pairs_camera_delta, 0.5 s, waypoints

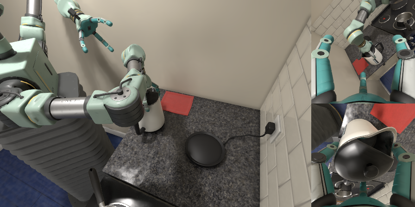R -42 -15 802, 19 73 66, 88 16 -44, 115, tips 0 -67 147, 58 33 147, -54 31 147. L -225 -263 689, 69 70 -18, -70 57 -43, 142, tips 0 82 147, 71 -41 147, -71 -41 147. Camera 727, -8 -70 -71

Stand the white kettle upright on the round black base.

R: position x=-1 y=-7 z=-7 rotation rx=+0.5 ry=+0.3 rz=-0.6 grip=-15 thumb thumb_x=+0 thumb_y=+40 thumb_z=-4 index index_x=-48 index_y=-29 index_z=-9 middle middle_x=+48 middle_y=-29 middle_z=-12 | L: position x=+0 y=+0 z=+0 rotation rx=+0.0 ry=+0.0 rz=+0.0
